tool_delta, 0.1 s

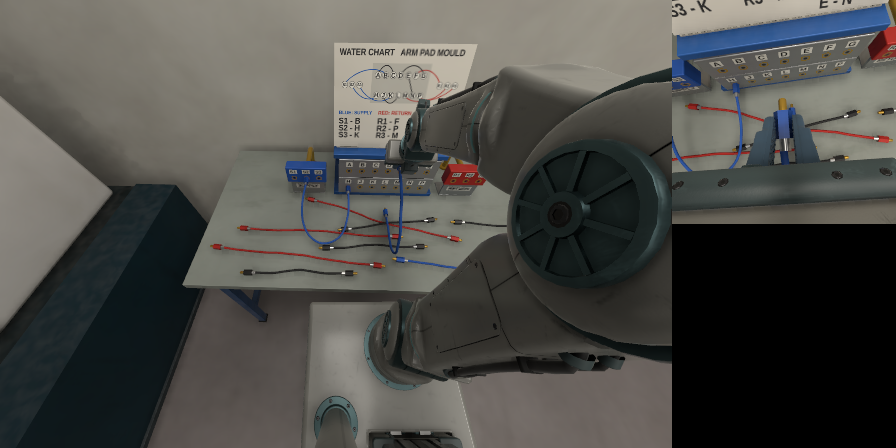R 179 413 489, 6 82 57, 100 -1 -9, 17. Base. Head 0 55. Camera 1538, 0 82 57, 100 0 0

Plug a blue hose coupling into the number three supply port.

R498449517504500496483 E500500
